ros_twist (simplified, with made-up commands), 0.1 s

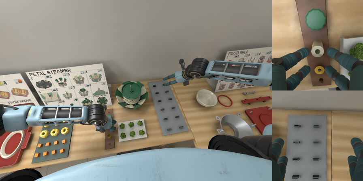R 495 -319 174, 42 2 -91, 4 -100 0, 112, tips 18 -66 131, 19 65 131, -19 65 132, -19 -65 131. L 300 132 55, 0 0 -100, -12 -99 0, 29, tips 19 23 131, 19 -22 130, -19 -21 130, -19 22 130. Base. Head -9 57. Camera 123 -11 702, 53 -8 -84, -15 -99 0

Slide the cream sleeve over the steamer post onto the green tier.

right_twist: {linear: {x: 0.000, y: 0.000, z: 0.000}, angular: {x: 0.00, y: 0.00, z: 0.00}}
right_gripper: {position: 0.112}
right_thumb: {thumb_x: 0.000, thumb_y: 0.000, thumb_z: 0.000}
right_index: {index_x: 0.000, index_y: 0.000, index_z: 0.000}
right_middle: {middle_x: 0.000, middle_y: 0.000, middle_z: 0.000}
right_ring: {ring_x: 0.000, ring_y: 0.000, ring_z: 0.000}
left_twist: {linear: {x: -0.002, y: 0.001, z: -0.015}, angular: {x: 0.00, y: 0.00, z: 0.00}}
left_gripper: {position: 0.031}
left_thumb: {thumb_x: 0.000, thumb_y: 0.000, thumb_z: 0.000}
left_index: {index_x: 0.000, index_y: 0.000, index_z: 0.000}
left_middle: {middle_x: 0.000, middle_y: 0.000, middle_z: 0.000}
left_ring: {ring_x: 0.000, ring_y: 0.000, ring_z: 0.000}
cmd_vel: {linear: {x: 0.000, y: 0.000}, angular: {z: 0.00}}
head: {pan: 0.00, tilt: 0.00}
